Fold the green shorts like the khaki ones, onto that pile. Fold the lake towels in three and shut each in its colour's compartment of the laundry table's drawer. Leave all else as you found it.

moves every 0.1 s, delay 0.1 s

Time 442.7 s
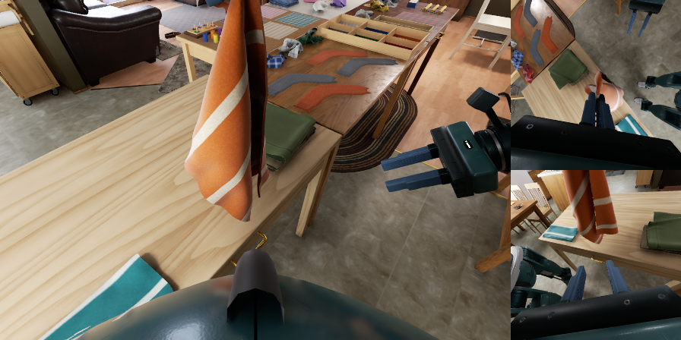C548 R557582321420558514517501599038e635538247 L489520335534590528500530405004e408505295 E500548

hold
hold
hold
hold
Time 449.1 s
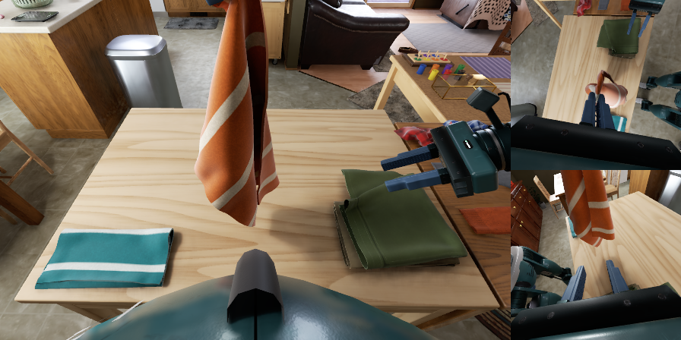C548 R557582321420558514517501599038e635538247 L489520335534590528500530405004e408504295 E500548

hold
hold
hold
hold
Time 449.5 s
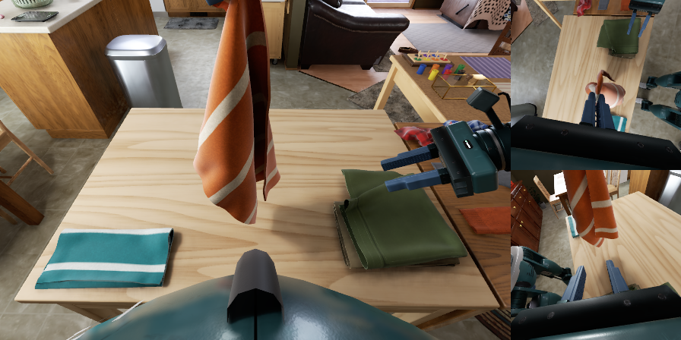C548 R557582321420558514517501599038e635538247 L489520335534590528500530405004e408504295 E500548

hold
hold
hold
hold
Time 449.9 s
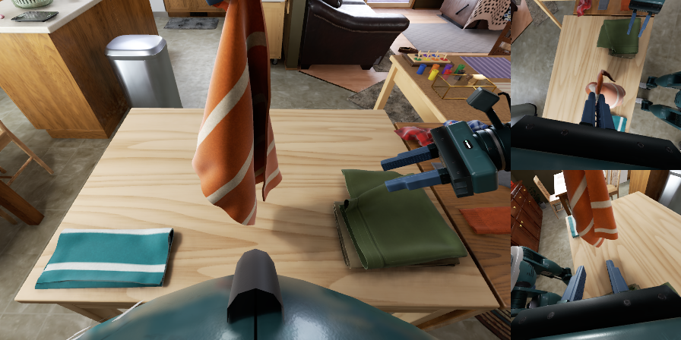C548 R557582321420558514517501599038e635538247 L489520335534590528500530405004e408504295 E500548

hold
hold
hold
hold
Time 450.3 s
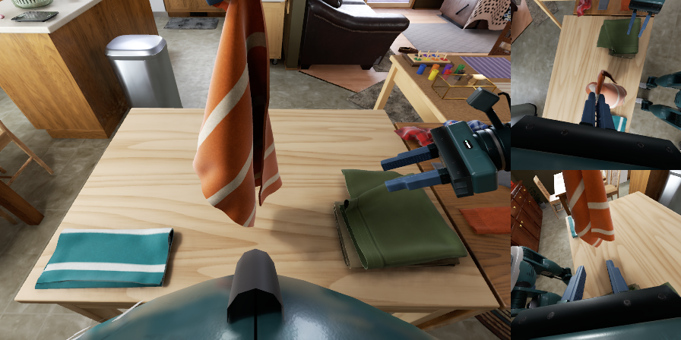C548 R557582321420558514517501599038e635538247 L489520335534590528500530405004e408504295 E500548

hold
hold
hold
hold
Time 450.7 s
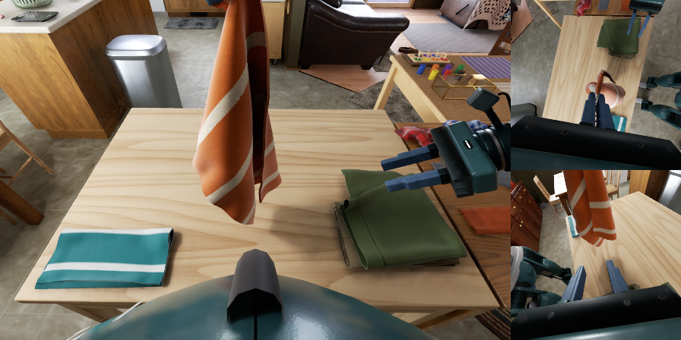C548 R557582321420558514517501599038e635538247 L489520335534590528500530405004e408504295 E500548

hold
hold
hold
hold
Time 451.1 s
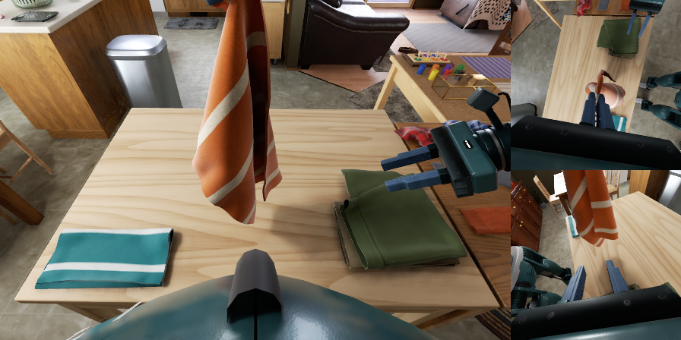C548 R557582321420558514517501599038e635538247 L489520335534590528500530405004e408504295 E500548

hold
hold
hold
hold
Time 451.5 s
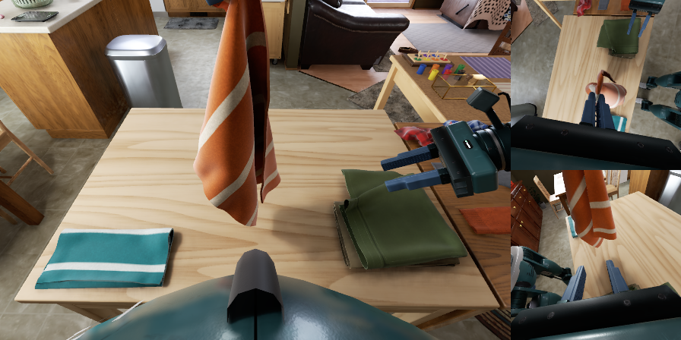C548 R557582321420558514517501599038e635538247 L489520335534590528500530405004e408504295 E500548

hold
hold
hold
hold
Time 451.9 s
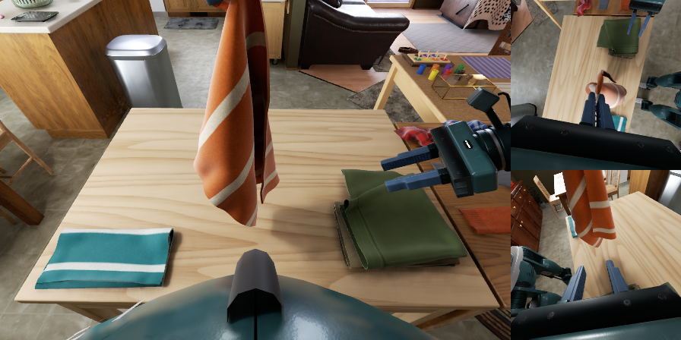C548 R557582321420558514517501599038e635538247 L489520335534590528500530405004e408504295 E500548

hold
hold
hold
hold
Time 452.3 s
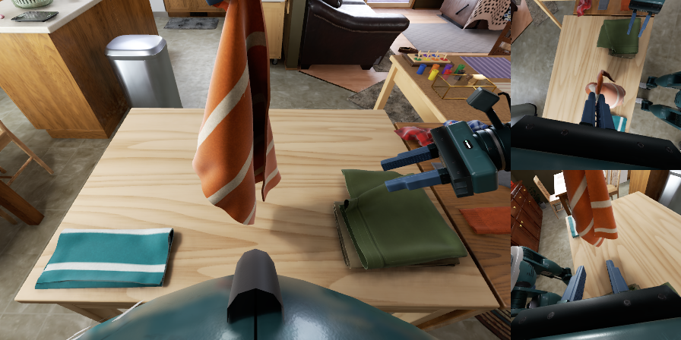C548 R557582321420558514517501599038e635538247 L489520335534590528500530405004e408504295 E500548

hold
hold
hold
hold
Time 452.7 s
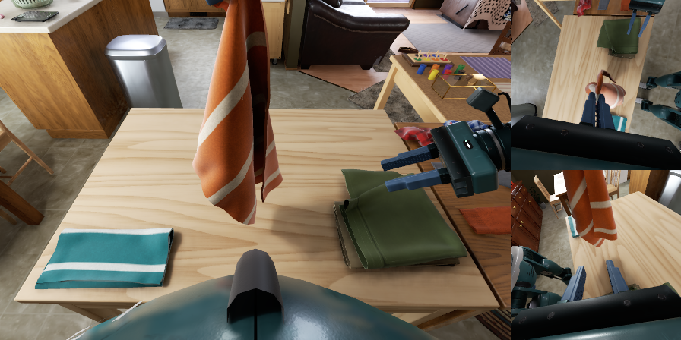C548 R557582321420558514517501599038e635538247 L489520335534590528500530405004e408504295 E500548

hold
hold
hold
hold
hold
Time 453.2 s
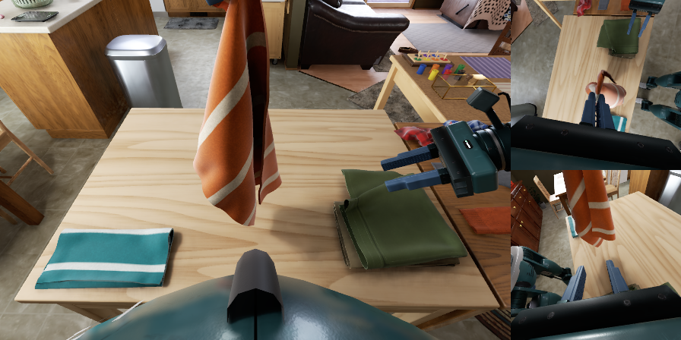C548 R557582321420558514517501599038e635538247 L489520335534590528500530405004e408504295 E500548

hold
hold
hold
hold
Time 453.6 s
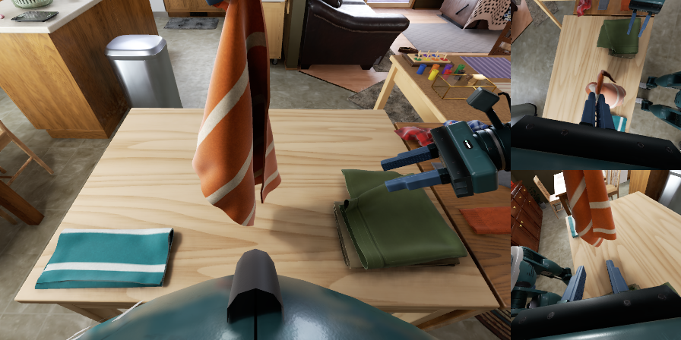C548 R557582321420558514517501599038e635538247 L489520335534590528500530405004e408504295 E500548

hold
hold
hold
hold
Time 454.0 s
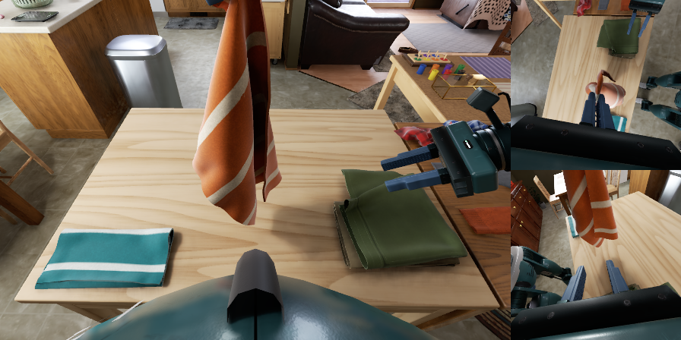C548 R557582321420558514517501599038e635538247 L489520335534590528500530405004e408504295 E500548

hold
hold
hold
hold
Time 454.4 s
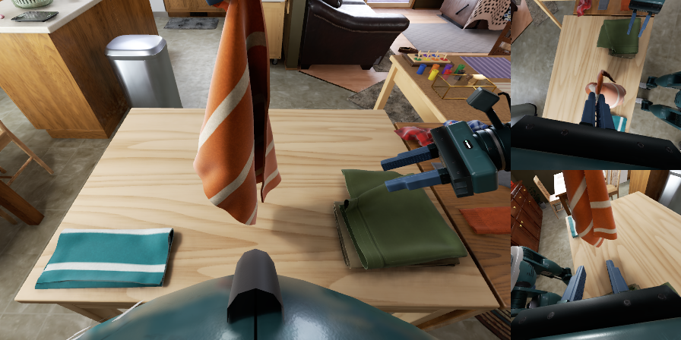C548 R557582321420558514517501599038e635538247 L489520335534590528500530405004e408504295 E500548

hold
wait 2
R499500500500500501500 L500500500501501501500
R499500501 L500500500502503502500
R498500502500500502500 L500500500503506503500
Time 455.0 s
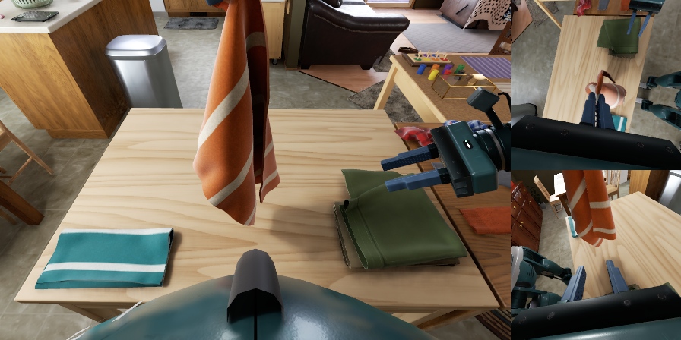C548 R556582321419557514517501599038e635538247 L489520335534590528499531405004e408504295 E500548

R497500502501499503500 L500500500504508503500
R497500502501499504500 L500500500504509504500
R497500503501499505500 L500499500505511505500
R496501503501499505500 L500499500506512506500
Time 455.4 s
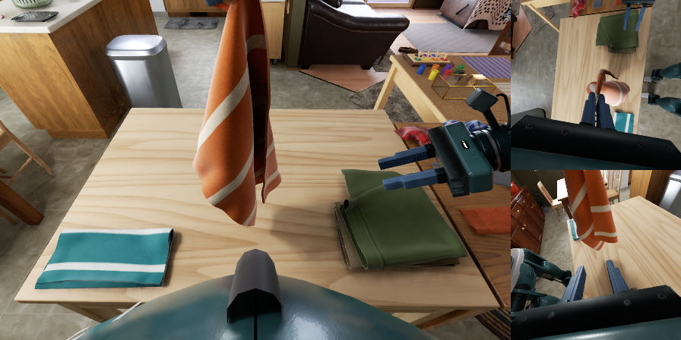C548 R555582322417554513516501599038e635538249 L489520335533590529487535407004e408505296 E500548

R496501503500500505500 L500500500506512506500
R496501503500500505500 L500500500506512505500
R496500503501499505500 L500500500506512505500
R496500503501499504500 L500500500505511506500
